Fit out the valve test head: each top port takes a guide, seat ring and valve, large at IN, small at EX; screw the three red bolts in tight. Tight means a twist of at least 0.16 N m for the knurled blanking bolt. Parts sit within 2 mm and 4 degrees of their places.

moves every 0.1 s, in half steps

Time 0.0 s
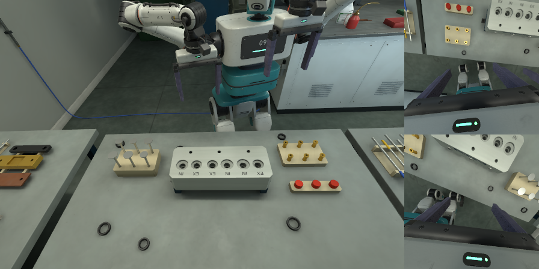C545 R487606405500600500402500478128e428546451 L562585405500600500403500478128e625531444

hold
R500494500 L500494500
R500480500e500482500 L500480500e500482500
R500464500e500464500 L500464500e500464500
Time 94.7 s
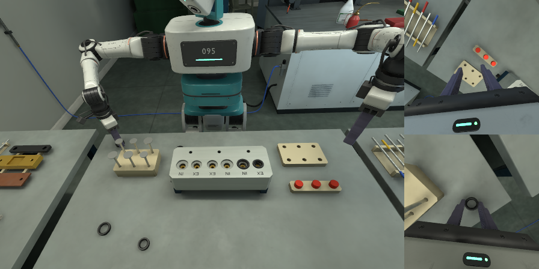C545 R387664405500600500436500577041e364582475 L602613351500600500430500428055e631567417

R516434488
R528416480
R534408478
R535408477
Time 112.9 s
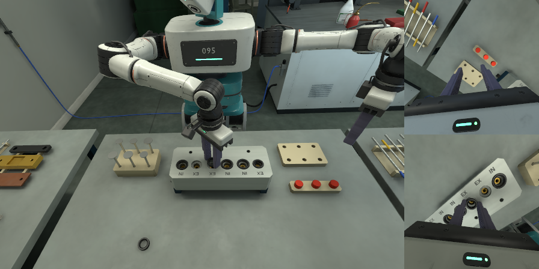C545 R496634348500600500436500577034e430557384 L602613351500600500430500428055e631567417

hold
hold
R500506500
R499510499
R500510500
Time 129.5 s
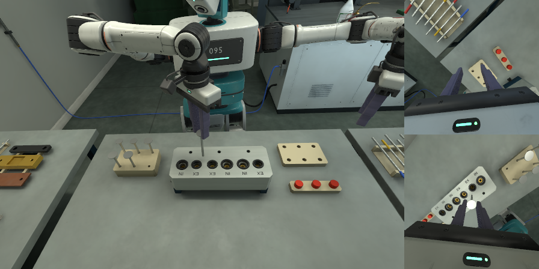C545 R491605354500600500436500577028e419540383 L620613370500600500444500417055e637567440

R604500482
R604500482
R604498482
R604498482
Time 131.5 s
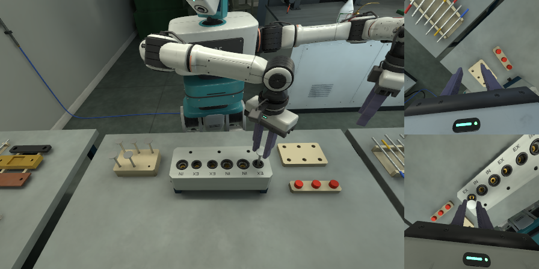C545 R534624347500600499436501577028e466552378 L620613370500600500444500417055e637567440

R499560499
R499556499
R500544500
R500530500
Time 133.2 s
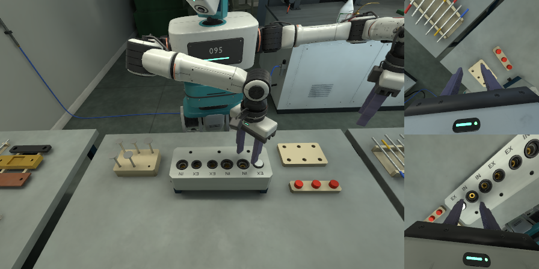C545 R522631351501600499436501577049e454553375 L620613370500600500444500417055e637567440

R400498533e398470503
R399498534e400478508
R399498534e400484514
R400500535e403488520
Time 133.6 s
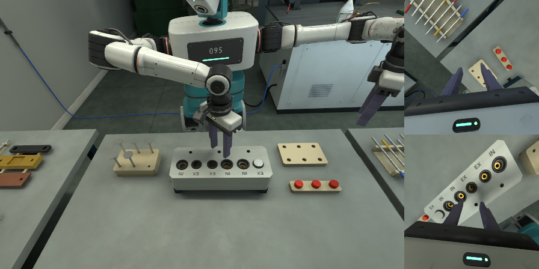C545 R500630358501600499436502577049e431547377 L620613370500600500444500417055e637567440

R400500535e405492526
R399500534e406496533
R399500534
R399498534
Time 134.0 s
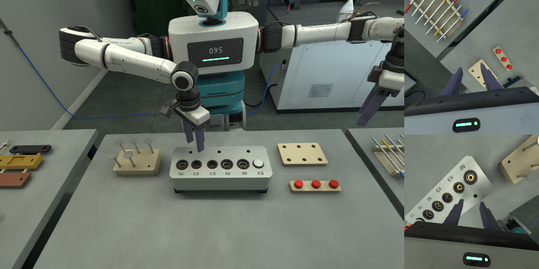C545 R481630364501600499436502577049e410546384 L620613370500600500444500417055e637567440

R399498534
R399500534
R400500535e415518567
R402498534e419522575
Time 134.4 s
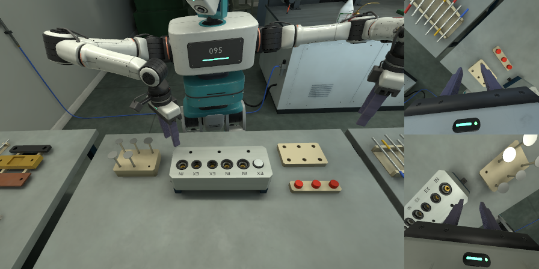C545 R457629372501600499436502577049e389550397 L620613370500600500444500417055e637567440

R399498534e423532582
R399500534
R408502532
R431512524
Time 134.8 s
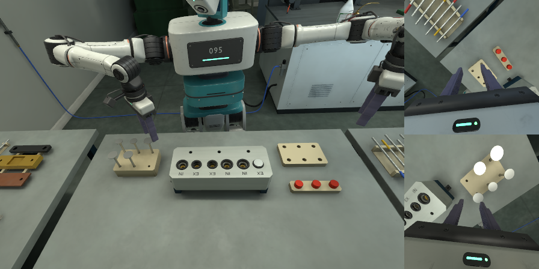C545 R437630379501600499436502577049e373560416 L620613371500600500444500417055e637567440

R457520515
R480516507
R493506501
hold
hold
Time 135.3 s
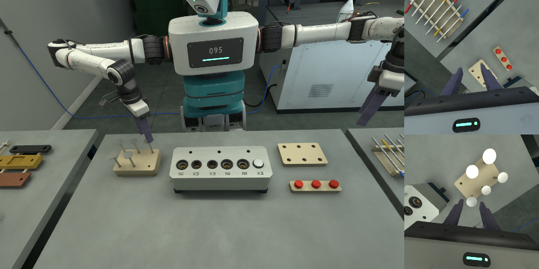C545 R433632380500600499436501577049e369564422 L620613370500600500444500417055e637567440

R500512500
R500524500
R500528500
R500524500
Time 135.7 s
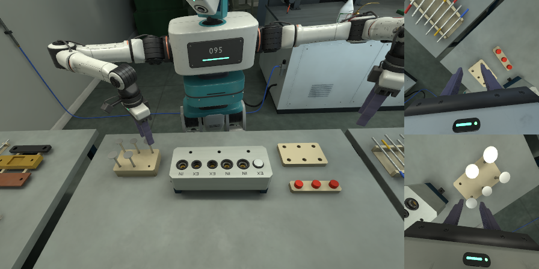C545 R433636380500600500436500577049e370565421 L620613370500600500444500417055e637567440

R500514500
hold
hold
R500500500500500500460
R500500500500500500460
R500500500500500500460
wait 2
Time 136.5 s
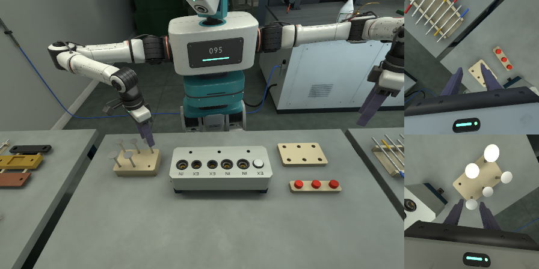C545 R433638380500600499436500577049e369566421 L620613370500600500444500417055e637567440

hold
R500500500500500500460
R500500500500500500490
R500496500500500500490
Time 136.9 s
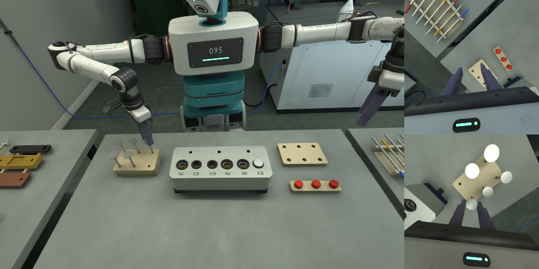C545 R433638380500600499436500577034e369566421 L620613370500600500444500417055e637567440

R500478500500500500490
R501452499
R501422499
R506404498e510464494
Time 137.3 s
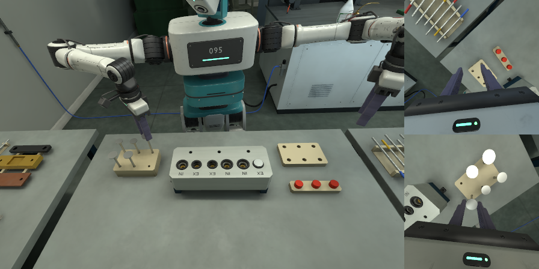C545 R433628380500600499436501577034e370564421 L620613370500600500444500417055e637567440

R526404490e523442477
R549414480e538432455
R575438470e556430437
R593462466e569434427
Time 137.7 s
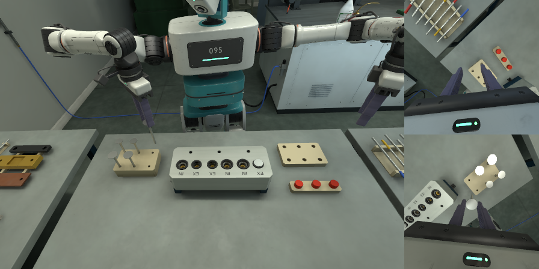C545 R443610376500600500436500577034e378550412 L620613371500600500444500417055e637567440

R600478462e578442428
R601486460e582452432
R603492462e586464437
R603496462e590472441
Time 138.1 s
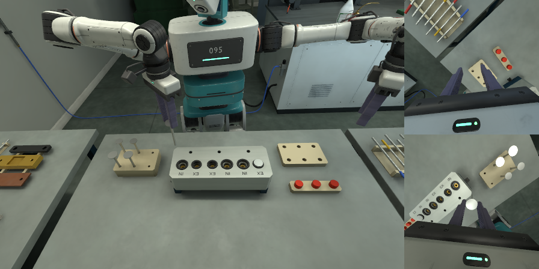C545 R465606368499600500436499577034e396538397 L620613370500600500444500417055e637567440

R603498459e592480447
R603498459e595486453
R603498459e597492459
R603500459e600498465
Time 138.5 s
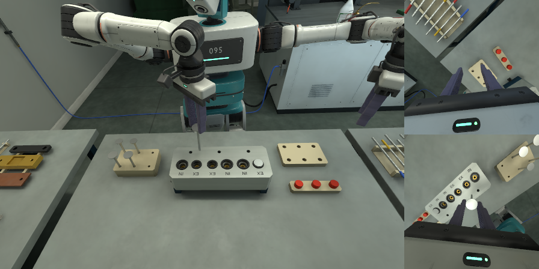C545 R488605360499600500436499577034e418535386 L620613370500600500444500417055e637567440

R603500459e601504469
R602498458e603510475
R600498459e606514483
R596502460e603518489
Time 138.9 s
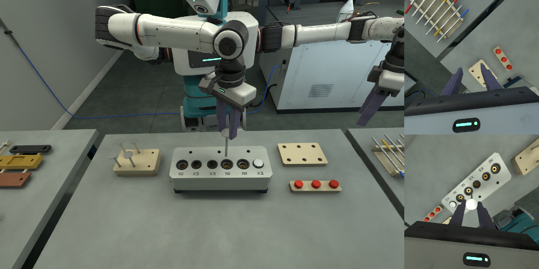C545 R511605352500600501436499577034e442537381 L620613370500600500444500417055e637567440

R571512469
R544520480
R516516488
R503506495
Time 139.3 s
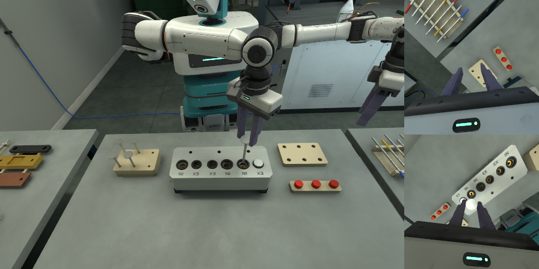C545 R522608348500600500436500577034e454540380 L620613370500600500444500417055e637567440

hold
hold
hold
hold
R499516501
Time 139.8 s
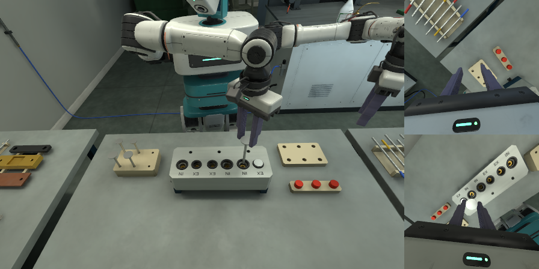C545 R522608347500600499436501577034e454540380 L620613370500600500444500417055e637567440

R499534501
R500536500
R499528499
R500532500
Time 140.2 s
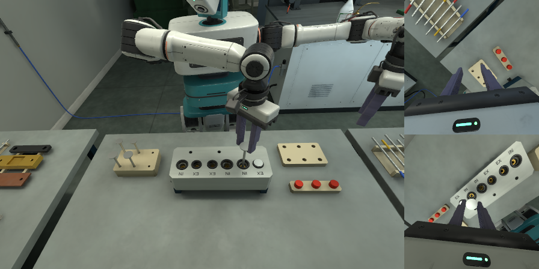C545 R522616347500600500436500577034e453543378 L620613370500600500444500417055e637567440

R500542500
R500552500
R500556500
R500558500
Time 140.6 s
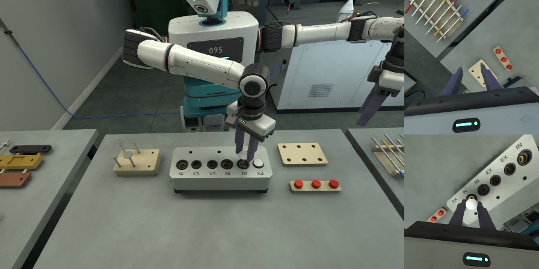C545 R522628347500600500436500577034e453548376 L620613370500600500444500417055e637567440

R500556500
R500544500
R500528500e509508498
R500514500
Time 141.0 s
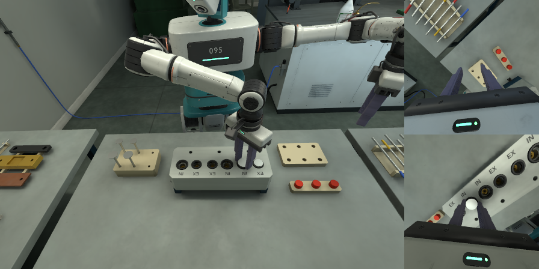C545 R522636347500600500436500577034e454552375 L620613370500600500444500417055e637567440

hold
hold
hold
R500500500500500500515
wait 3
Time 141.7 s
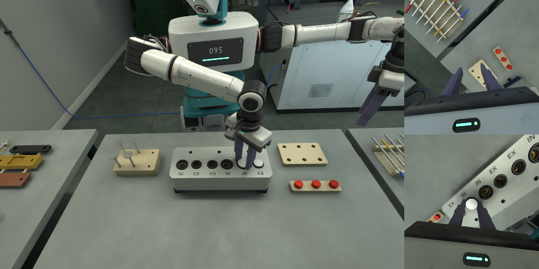C545 R522636347500600500436501577038e454552375 L620613370500600500444500417055e637567440

hold
hold
R499490501
R493470501
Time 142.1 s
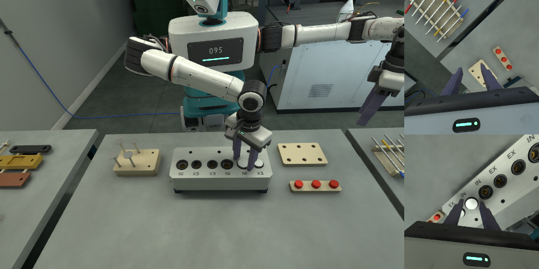C545 R522636347500600500436500577049e453552375 L620613370500600500444500417055e637567440

R470466505
R434480510
R409492515
R399496515
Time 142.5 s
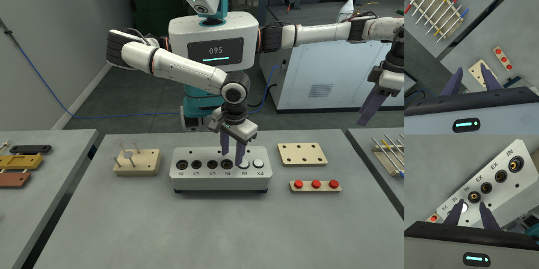C545 R509631349501600499436501577049e440547376 L620613370500600500444500417055e637567440

R397498517e406484517
R399498515e409484525
R399498515
R397498517
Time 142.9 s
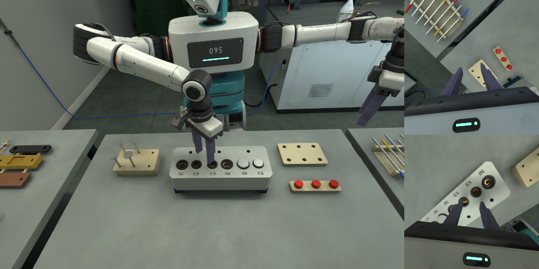C545 R487630352501600499436502577049e419544381 L620613370500600500444500417055e637567440

R397500517
R397500517
R400498517e418508549
R399498515e423508555
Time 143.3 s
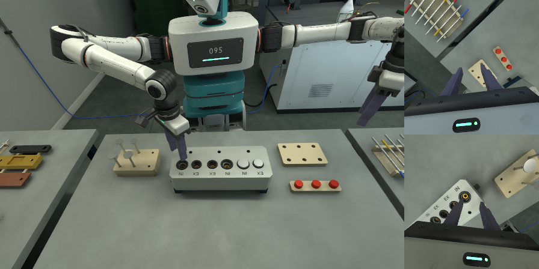C545 R464630356501600499436501577049e399546391 L620613370500600500444500417055e637567440

R397498517
R397498517
R399498515
R399498515
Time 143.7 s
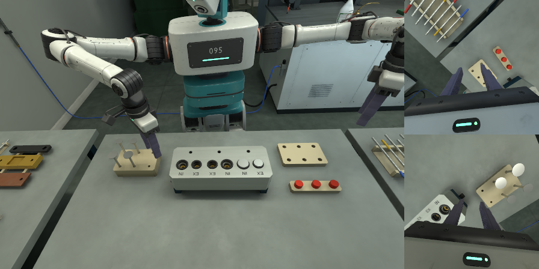C545 R442629359501600499436501577049e382552405 L620613370500600500444500417055e637567440

R400498517
R400498517
R416506514
R443516508
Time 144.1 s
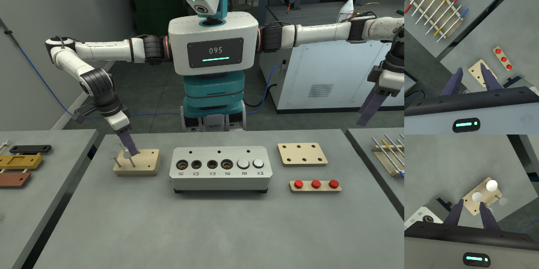C545 R421630363501600499436501577049e371562420 L620613371500600500444500417055e637567440

R470518503
R489510499
hold
hold
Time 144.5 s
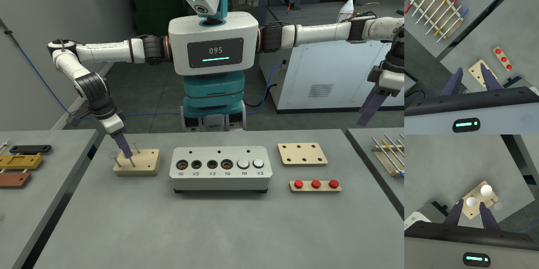C545 R417632363500600499436501577049e369564422 L620613370500600500444500417055e637567440

hold
R500512500
R500524500
R500528500
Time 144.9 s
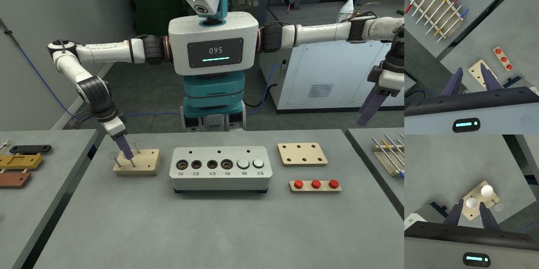C545 R417635363500600500436500577049e369565422 L620613370500600500444500417055e637567440

R500524500
R500514500
hold
R500500500
hold
R500500500500500500460
R500500500500500500460
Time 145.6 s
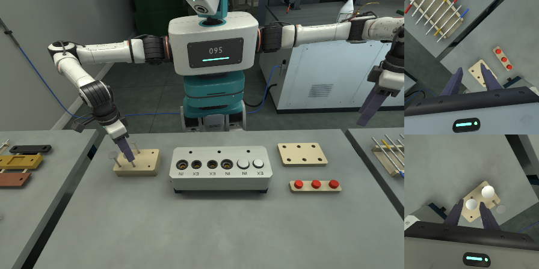C545 R417638363500600500436500577049e369566422 L620613370500600500444500417055e637567440

R500500500500500500460
hold
R500500500500500500490
R500500500500500500490
R500496500500500500490
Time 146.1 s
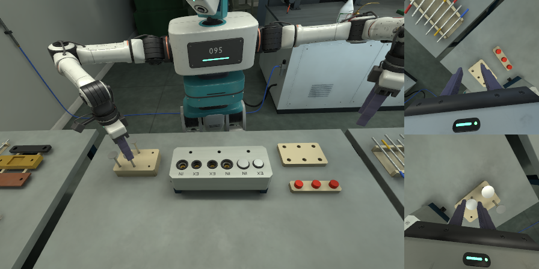C545 R417638363500600500436500577034e369566422 L620613370500600500444500417055e637567440

R500478500
R500454500
R500426500
R504406499
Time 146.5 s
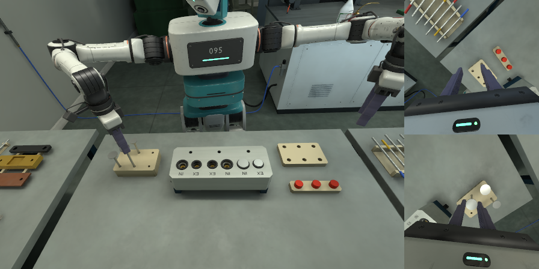C545 R417626363500600499436501577034e369564422 L620613370500600500444500417055e637567440

R526404496
R551416492
R577442485e541440447
R596468481e552438441
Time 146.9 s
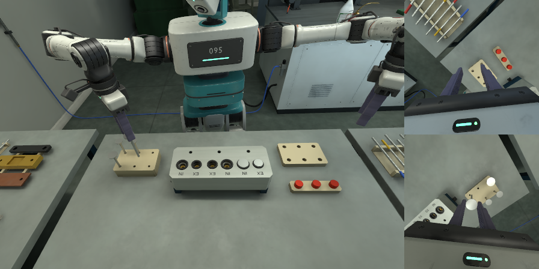C545 R430610361500600500436500577034e375554414 L620613370500600500444500417055e637567440

R602480482e559444440
R604482482e563452441
R604484482e569460442
R606486481e574464445
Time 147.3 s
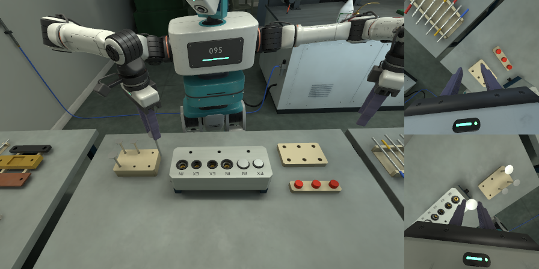C545 R453606357499600500436500577034e389543401 L620613370500600500444500417055e637567440

R606490481e578470446
R606494481e582476451
R604498482e585482454
R606500481e589486458
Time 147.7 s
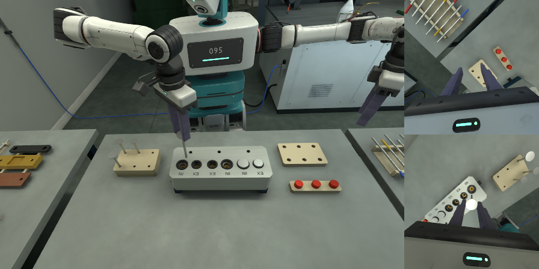C545 R476605353499600500436500577034e408537390 L620613370500600500444500417055e637567440

R606500481e593490463
R604498482e595496469
R604498482e596500473
R599500482e593504478
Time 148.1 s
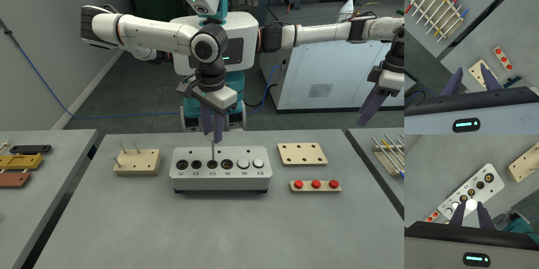C545 R500605349499600500436499577034e430536383 L620613370500600500444500417055e637567440

R573512486e570508486
R543520491
R517514495
R503504497
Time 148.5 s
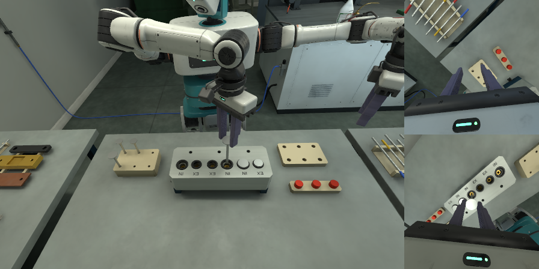C545 R508608348500600500436500577034e440537381 L620613370500600500444500417055e637567440

hold
hold
R500518500
R500534500
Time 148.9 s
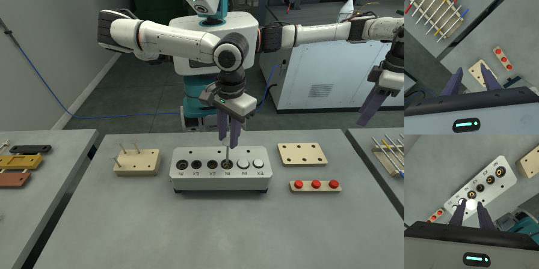C545 R508611348500600500436500577034e440538380 L620613370500600500444500417055e637567440

R499534501
R499528501
R500532500
R500542500
